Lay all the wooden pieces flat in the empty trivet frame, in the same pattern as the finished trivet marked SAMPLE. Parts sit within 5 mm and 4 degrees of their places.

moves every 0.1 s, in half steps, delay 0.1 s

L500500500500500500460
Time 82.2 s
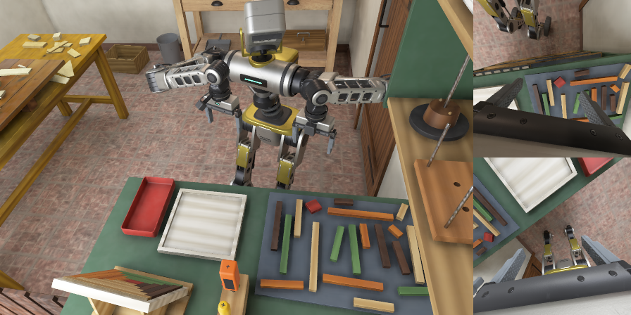C545 R479690476500600500415500553110e422660512 L552699454500600500585500448110e621658470

R491504511500504500500e488496511 L494502500500498500460
R474510525500508500500e468488531 L486506499500496500460
R458516546500514500500e451476557 L479510500500494500466
R447520563500520500500e441466579 L473516500500490500500
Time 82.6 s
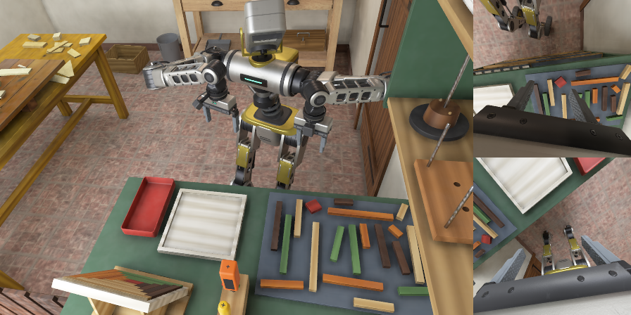C545 R474692482500600500418500558110e415657519 L549701454500600500587500450038e619654470

R442520570500522500500e441476587 L470516500500488500500
R441518569501522499500e445498583 L467516499500488500500
R441520566501522499500e450514579 L463518498500488500500
R439522564500522500500 L463518498499488501500
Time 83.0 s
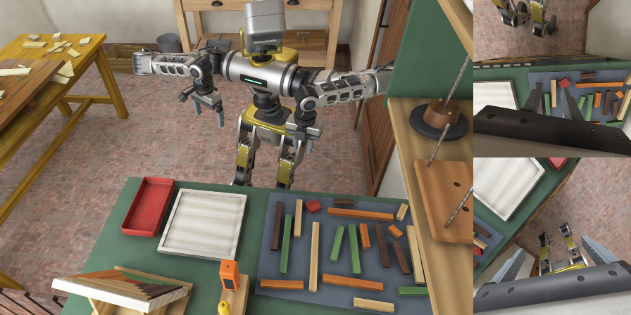C545 R460696497500600500430501571110e403656538 L542705454501600500591500458036e612644468

R439524567501522501500 L466518498499488501500
R441524569501522501500 L467516499501488501500
R441522569501522499500 L469516498501490501500
R441520566501522499500 L469518498500490500500
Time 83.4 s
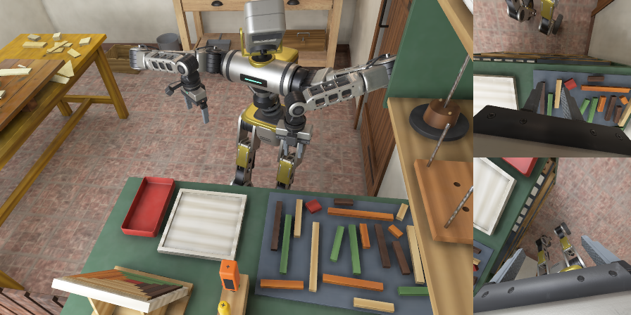C545 R447702512501600499443501582110e394663560 L535709453500600500594500467036e604637465

R441518566501522501500 L467518499499488501500
R441518569501522501500 L467518499499488501500
R440520572501522501500 L469518498500488500500
R439520573500522500500 L467518499500488500500
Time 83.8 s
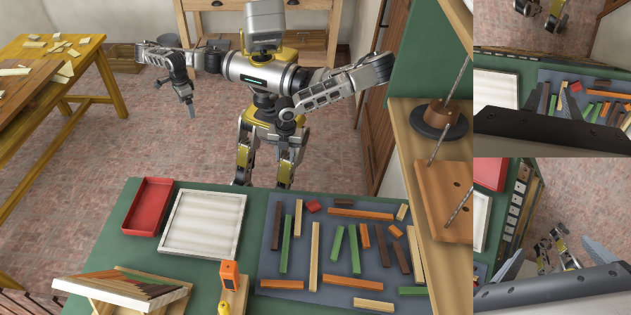C545 R434706527500600500458500591110e395670585 L527713453500600500597500475036e594632461

R440520572500524500500 L465520499500488500500e460494482
R443522569501524501500 L465518499500488500500e465506475
R444522563501522501500 L466518501501490501500e468512473
R442520562501522501500 L467520499500490503500e469516471
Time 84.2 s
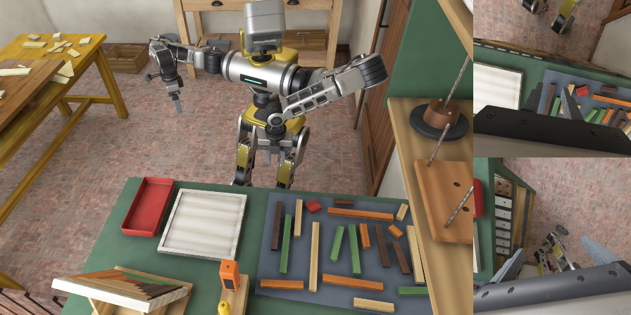C545 R421711543500600499474501597110e405677610 L520717453500600500599500484036e585632456

R439518564500522500500 L467520499499488501500e469518474
R436520567500522500500 L467518499500488500500e467520475
R436520567501522501500e563502559 L467518499500488500500e467522475
R441518566503522500500e562478552 L466520498500488500500e467524475
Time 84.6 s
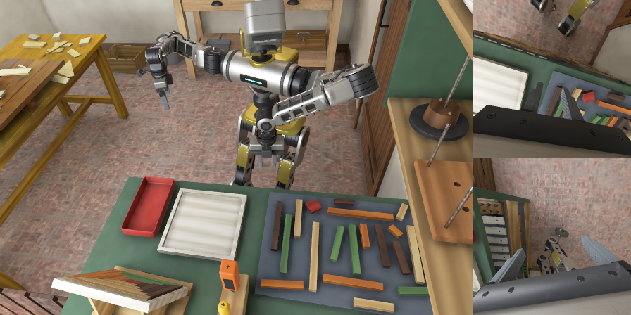C545 R407715558500600499492501600110e419680626 L512721453500600500600500493036e578637451

R451514557500520500500e550474538 L470518497500490500500e470518481
R464512540501514501500 L479512497499494501500
R480508523501508501500 L487504501
R492504509
